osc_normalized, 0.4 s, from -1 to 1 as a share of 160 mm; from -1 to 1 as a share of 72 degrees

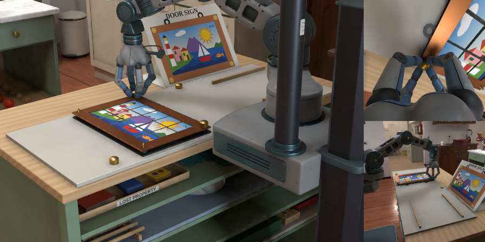R 660 58 848, 0 0 -100, 33 94 0, 20, tips 0 -20 156, 20 0 156, 0 19 156, -19 0 156. Base. Camera -838 1086 1493, 72 -58 -38, -64 -77 -2

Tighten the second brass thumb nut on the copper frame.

[0.003, 0.003, -0.003, 0.000, 0.002, -0.716, 0.94, 0.000, 0.000, 0.000, 0.000, 0.000, 0.000, 0.000, 0.000, 0.000, 0.000, 0.000, 0.000, 0.000, 0.000, 0.000]
